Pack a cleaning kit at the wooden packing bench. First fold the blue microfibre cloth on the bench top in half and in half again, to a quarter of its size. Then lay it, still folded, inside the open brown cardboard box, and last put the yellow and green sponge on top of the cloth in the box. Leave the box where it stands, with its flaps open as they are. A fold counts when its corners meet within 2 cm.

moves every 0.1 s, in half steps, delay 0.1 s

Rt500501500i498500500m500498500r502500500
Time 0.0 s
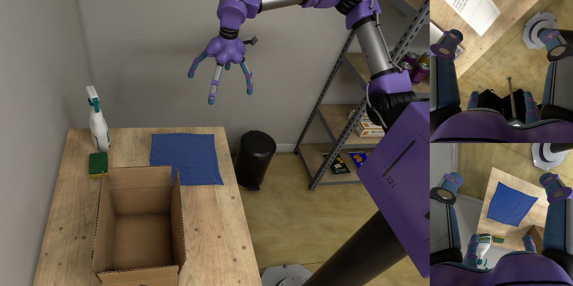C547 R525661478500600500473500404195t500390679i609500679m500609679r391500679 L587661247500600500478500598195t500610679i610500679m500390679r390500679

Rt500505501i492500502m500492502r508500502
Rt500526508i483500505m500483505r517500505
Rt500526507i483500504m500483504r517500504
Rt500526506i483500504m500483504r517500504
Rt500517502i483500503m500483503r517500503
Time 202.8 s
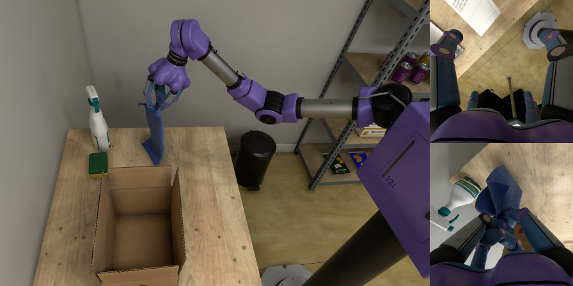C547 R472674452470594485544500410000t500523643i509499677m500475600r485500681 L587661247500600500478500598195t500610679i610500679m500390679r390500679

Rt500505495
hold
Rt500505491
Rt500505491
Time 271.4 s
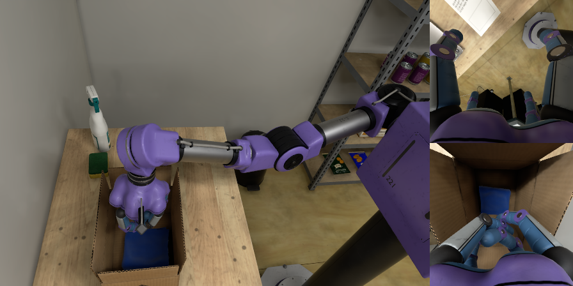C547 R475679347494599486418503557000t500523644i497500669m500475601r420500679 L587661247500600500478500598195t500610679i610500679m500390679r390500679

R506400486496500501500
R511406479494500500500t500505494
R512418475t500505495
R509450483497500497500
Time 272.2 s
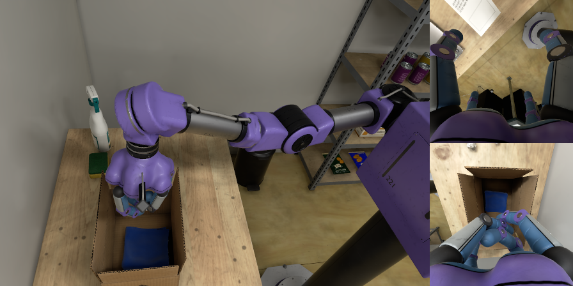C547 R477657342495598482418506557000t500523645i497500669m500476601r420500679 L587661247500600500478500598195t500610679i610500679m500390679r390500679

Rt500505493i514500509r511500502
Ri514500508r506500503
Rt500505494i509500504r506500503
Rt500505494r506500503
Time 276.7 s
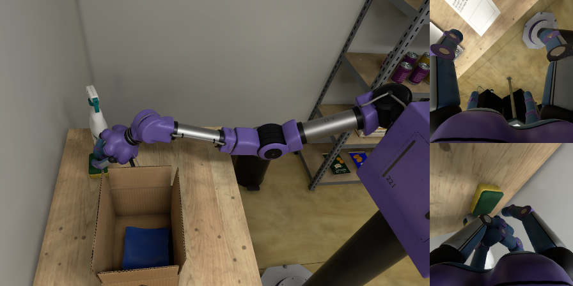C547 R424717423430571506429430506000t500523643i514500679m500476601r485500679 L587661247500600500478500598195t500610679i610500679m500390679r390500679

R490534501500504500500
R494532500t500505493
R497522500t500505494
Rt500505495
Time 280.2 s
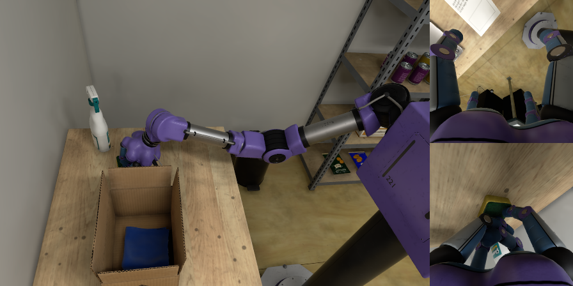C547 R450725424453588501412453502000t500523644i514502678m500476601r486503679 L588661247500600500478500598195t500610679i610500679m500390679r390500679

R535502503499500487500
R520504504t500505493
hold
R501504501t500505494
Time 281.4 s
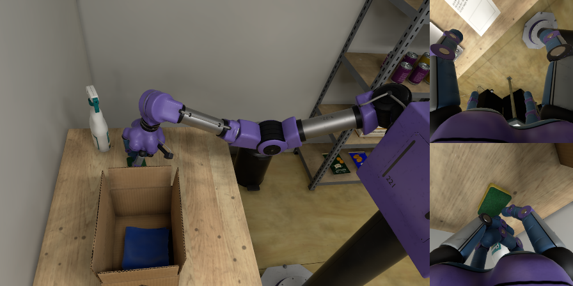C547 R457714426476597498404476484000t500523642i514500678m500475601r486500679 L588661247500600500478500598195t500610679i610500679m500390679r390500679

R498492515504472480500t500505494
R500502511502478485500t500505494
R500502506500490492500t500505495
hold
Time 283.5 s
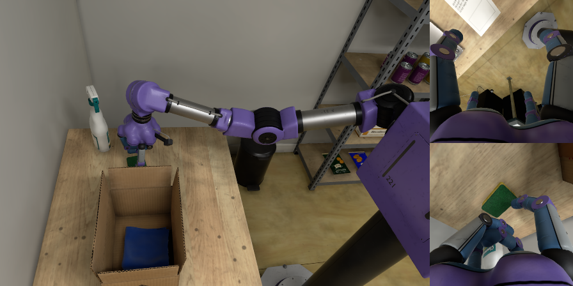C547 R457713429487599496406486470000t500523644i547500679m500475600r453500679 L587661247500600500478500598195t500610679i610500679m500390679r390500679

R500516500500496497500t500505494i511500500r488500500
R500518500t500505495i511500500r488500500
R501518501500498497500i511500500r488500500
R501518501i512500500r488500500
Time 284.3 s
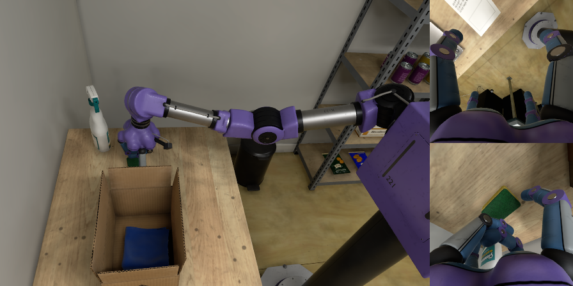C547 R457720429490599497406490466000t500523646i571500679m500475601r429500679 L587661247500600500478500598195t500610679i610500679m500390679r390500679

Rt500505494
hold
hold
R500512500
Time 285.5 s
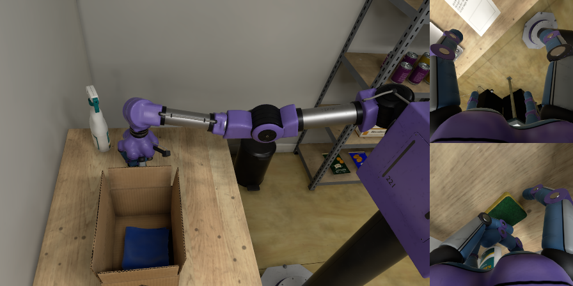C547 R457730429493600497407492465000t500522648i572500679m500475599r428500679 L587661247500600500478500598195t500610679i610500679m500390679r390500679

hold
Ri487500500r513500500
Rr512500500
Ri488500500r512500500
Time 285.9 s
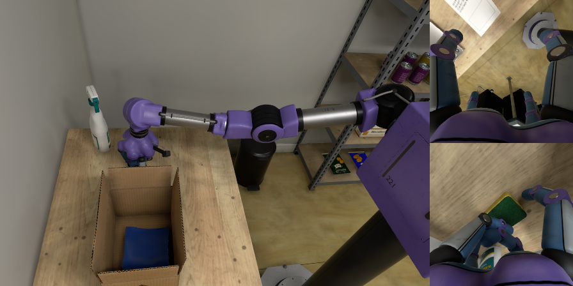C547 R457730429493600497407492465000t500522647i564500679m500475600r436500679 L587661247500600500478500598195t500610679i610500679m500390679r390500679

Ri489500500r511500500
Ri489500500r511500500
Rr509500500
hold
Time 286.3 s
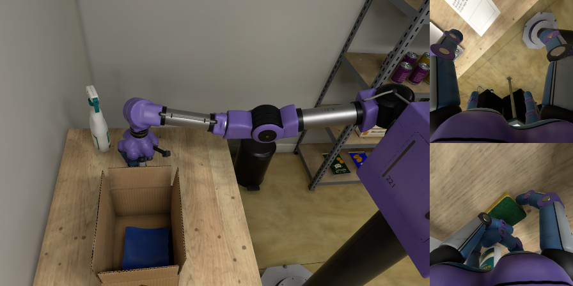C547 R457730429493600497407492465000t500522648i554500679m500475600r446500679 L587661247500600500478500598195t500610679i610500679m500390679r390500679

hold
hold
R500476500500502500500
R499450499501504499500
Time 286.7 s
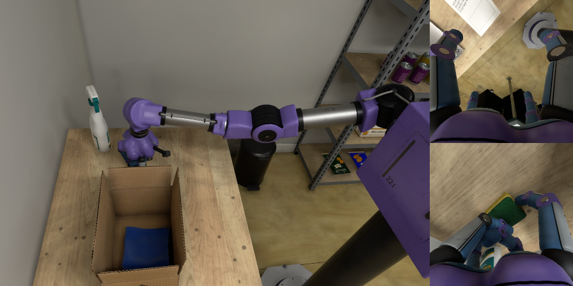C547 R457728429493600497406492466000t500522647i553500679m500475600r447500679 L587661247500600500478500598195t500610679i610500679m500390679r390500679

R499428496501506499500
R502418490502508496500
R503408486500512494500
R504402477500514494500
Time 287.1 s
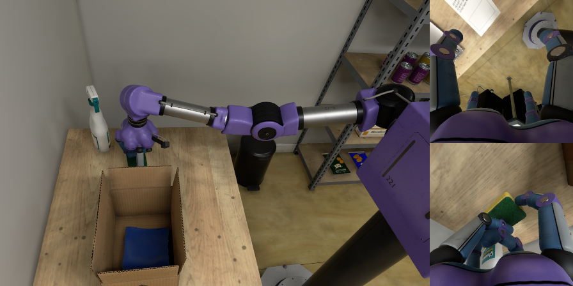C547 R457711427494600498404494472000t500522648i553500679m500475600r447500679 L587661247500600500478500598195t500610679i610500679m500390679r390500679

R505400473502514496500
R507400469500514497500
R507400466500514497500
R507404461500514497500
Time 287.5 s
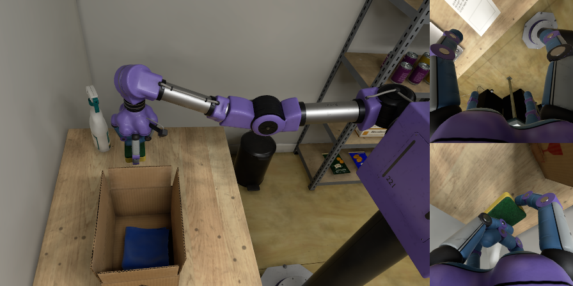C547 R458690421495600499402495482000t500522647i553500679m500475600r447500679 L587661247500600500478500598195t500610679i610500679m500390679r390500679

R509406454501516499500
R510406455500516500500
R512408451499516501500
R512412448499516501500
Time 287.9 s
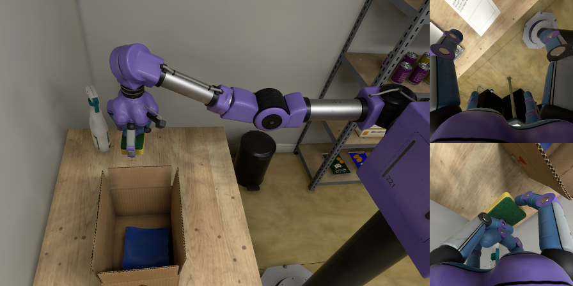C547 R460670411495600500400495493000t500522648i553500679m500475600r447500679 L588661247500600500478500598195t500610679i610500679m500390679r390500679

R513418438501518501500
R515422434500518503500
R517430424500518503500
R520440419500518503500
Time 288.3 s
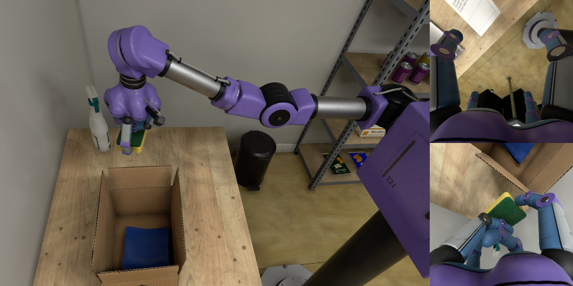C547 R463654397492600500401492507000t500522647i553500679m500475600r447500679 L587661247500600500478500598195t500610679i610500679m500390679r390500679

R523452410501518504500
R524462406500518506500
R527474403498518504500
R530484403500518503500
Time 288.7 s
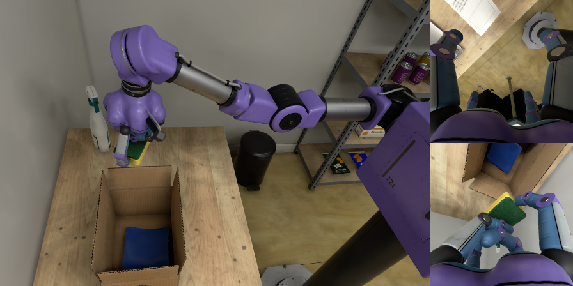C547 R468645378489599502403489520000t500522648i553500679m500475600r447500679 L587661247500600500478500598195t500610679i610500679m500390679r390500679

R533502403500518500500
R533520406499518499500
R528548422497516497500
R522566441499514496500
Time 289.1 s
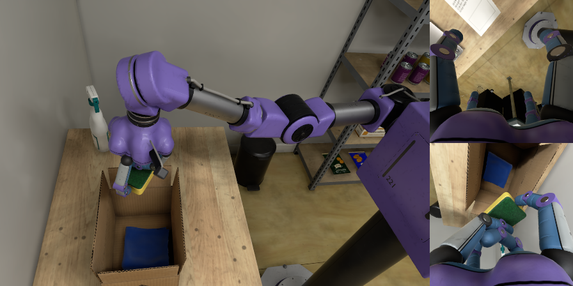C547 R475649358490599503406489533000t500522647i553500679m500475600r447500679 L588661247500600500478500598195t500610679i610500679m500390679r390500679

R511550468
hold
hold
hold
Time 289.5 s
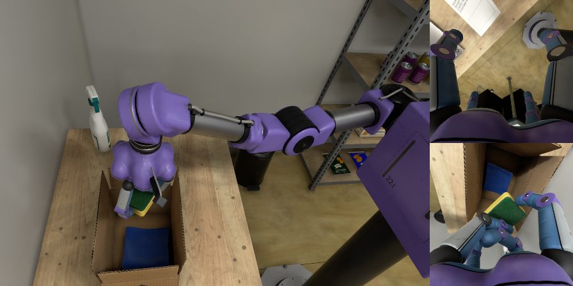C547 R476655354491600503407490536000t500522648i553500679m500475600r447500679 L588661247500600500478500598195t500610679i610500679m500390679r390500679

hold
R501542499499502496500
R500582497497502494500
R499604499497502494500
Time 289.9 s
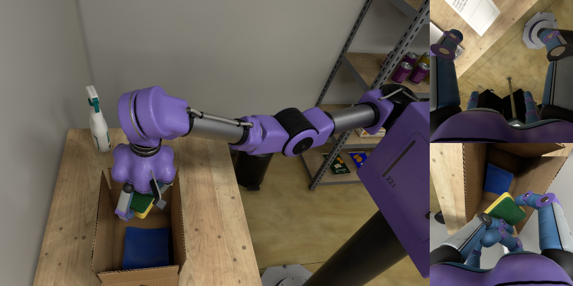C547 R476664354494600503407493537000t500522647i553500679m500475600r447500679 L588661247500600500478500598195t500610679i610500679m500390679r390500679

R499600499499502496500
R500600500499500496500
R500600500
R501600501497500497500
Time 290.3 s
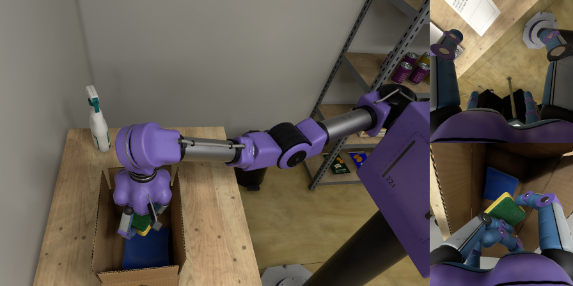C547 R476685354497600502407496537000t500522648i553500679m500475600r447500679 L587661247500600500478500598195t500610679i610500679m500390679r390500679

R503600500497500497500
R501596501
R501590501
R503580500500500500500
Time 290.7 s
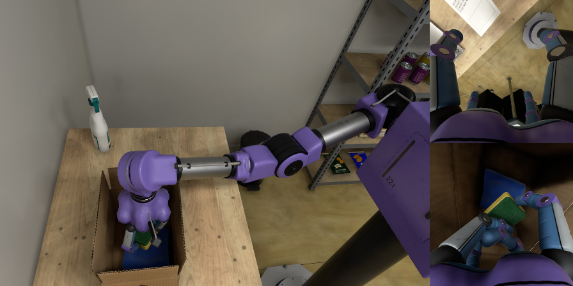C547 R477706354499600501407498537000t500522647i553500679m500475600r447500679 L587661247500600500478500598195t500610679i610500679m500390679r390500679

R503570500
R501560499
R501548499500500503500
R502538496
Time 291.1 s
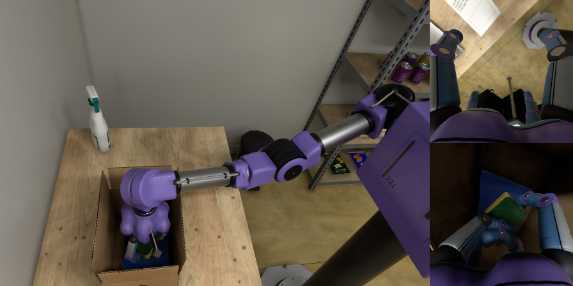C547 R478719354499600501407498537000t500522648i553500679m500475600r447500679 L587661247500600500478500598195t500610679i610500679m500390679r390500679

R502528493503500503500
R502516496
hold
hold
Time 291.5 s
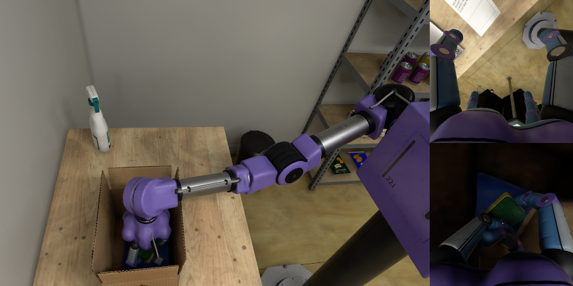C547 R478723353497600502407497537000t500522647i553500679m500475600r447500679 L587661247500600500478500598195t500610679i610500679m500390679r390500679

hold
Ri510500500r489500500
hold
Ri510500500r489500500
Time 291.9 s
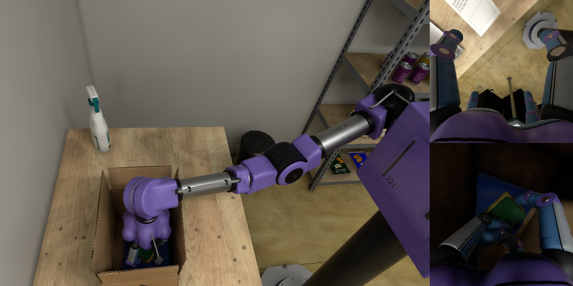C547 R478723353497600502407497537000t500522648i559500680m500475600r440500679 L587661247500600500478500598195t500610679i610500679m500390679r390500679

Ri506500499
hold
hold
hold
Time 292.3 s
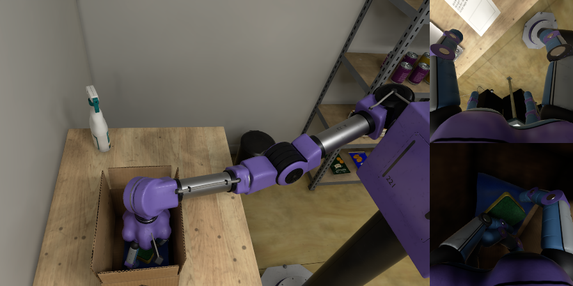C547 R478723353497600502407497537000t500522648i565500679m500475600r435500679 L587661247500600500478500598195t500610679i610500679m500390679r390500679

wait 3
R498476504499500499500
R497450506497500497500
R497428506
R497418503
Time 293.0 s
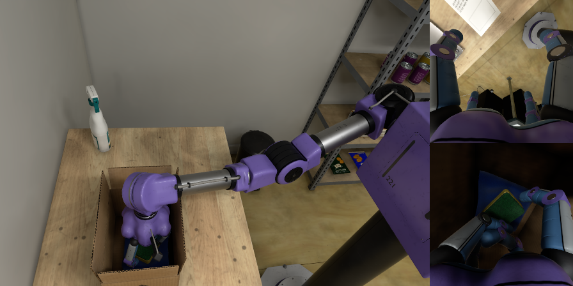C547 R477716354498600501407498537000t500522648i565500679m500475600r435500679 L587661247500600500478500598195t500610679i610500679m500390679r390500679

R496408501500500500500
R497404500
R499404499501500501500
R499404499
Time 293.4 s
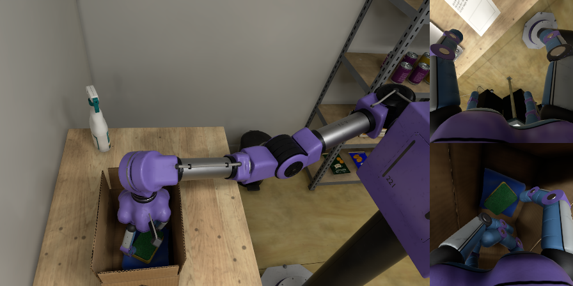C547 R477696354497600501407497537000t500522648i565500679m500475600r435500679 L587661247500600500478500598195t500610679i610500679m500390679r390500679

R499404499501500501500
R499402499503500503500
R501402499501500504500
R501402499501500504500
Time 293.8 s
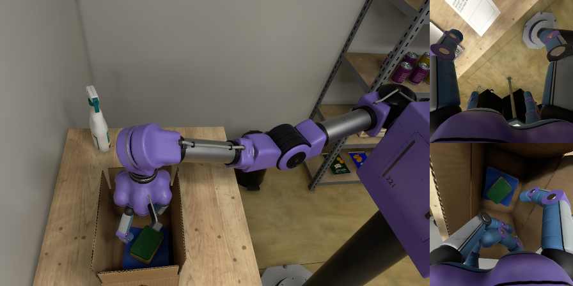C547 R476676354495600502407494537000t500522648i565500679m500475600r435500679 L587661247500600500478500598195t500610679i610500679m500390679r390500679

R500404503501500504500
R498412510501498504500
R486448543501500501500
R473486580500502497500
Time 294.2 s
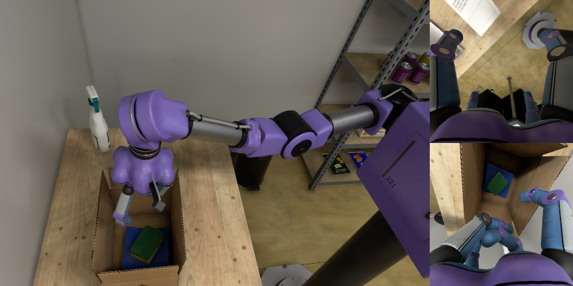C547 R476656355491600503407491536000t500522648i565500679m500475600r435500679 L588661247500600500478500598195t500610679i610500679m500390679r390500679

R465508598499502496500
R468510601499502496500
R473508600499504496500
R472508602497504497500
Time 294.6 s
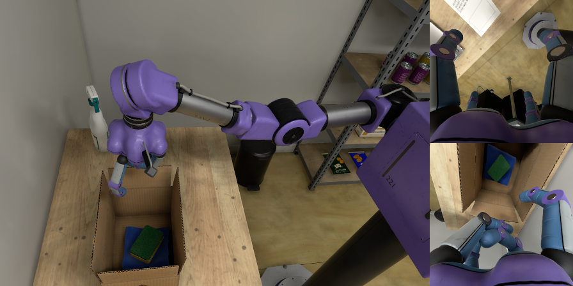C547 R470657376494600502408494538000t500522648i565500679m500475600r435500679 L588661247500600500478500598195t500610679i610500679m500390679r390500679

R475506602497502497500
R482506601499502496500
R488504601499504493500
R491504596499502493500
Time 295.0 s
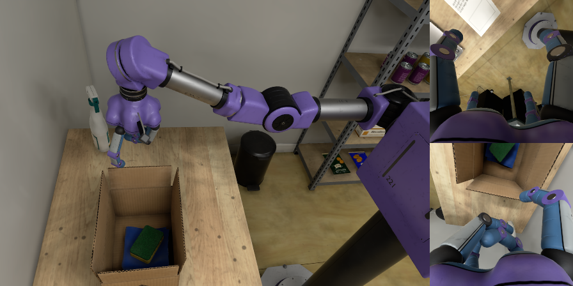C547 R465659397497600500408497540000t500522648i565500679m500475600r435500679 L587661247500600500478500598195t500610679i610500679m500390679r390500679

R496502561
R501502521
hold
hold
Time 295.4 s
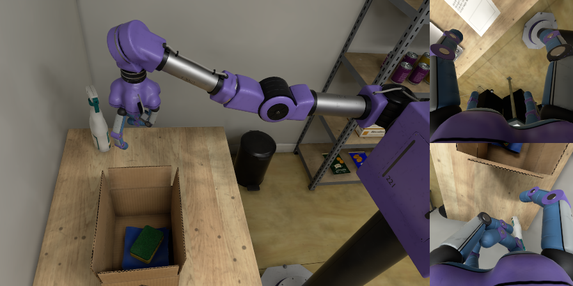C547 R465659408500600500409500541000t500522648i565500679m500475600r435500679 L587661247500600500478500598195t500610679i610500679m500390679r390500679

hold
hold
hold
hold
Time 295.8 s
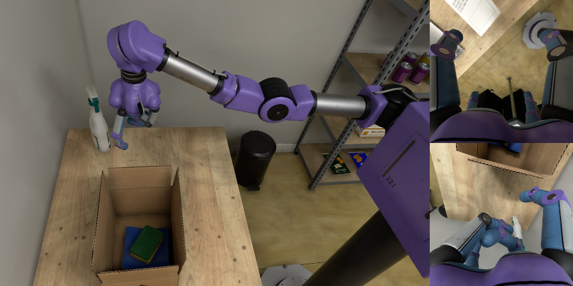C547 R465659408500600500409500541000t500522648i565500679m500475600r435500679 L587661247500600500478500598195t500610679i610500679m500390679r390500679

hold
hold
hold
hold
hold
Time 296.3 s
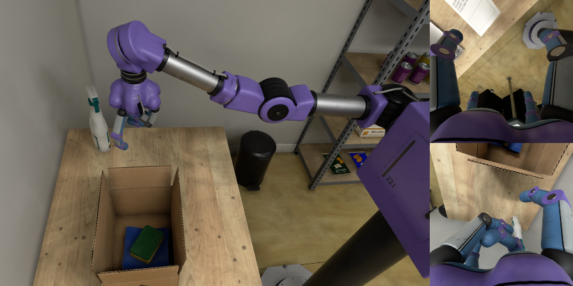C547 R465659408500600500409500541000t500522647i565500679m500475600r435500679 L587661247500600500478500598195t500610679i610500679m500390679r390500679

hold
hold
hold
hold
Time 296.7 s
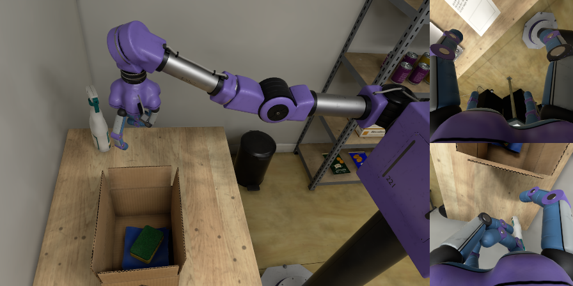C547 R465659408500600500409500541000t500522648i565500679m500475600r435500679 L587661247500600500478500598195t500610679i610500679m500390679r390500679

done
